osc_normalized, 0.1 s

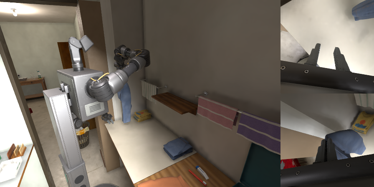R 504 198 648, 43 63 -65, 47 -77 -44, 3. L 386 312 82, 43 -4 -90, 41 -88 24, 35. Base. Camera -247 -925 874, 62 71 -33, 74 -67 -5

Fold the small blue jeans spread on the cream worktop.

[-0.009, -0.020, -0.041, -0.019, 0.007, 0.013, 0.92, 0.000, 0.000, 0.000, 0.000, 0.000, 0.000, 0.36, 0.000, 0.000, 0.000]
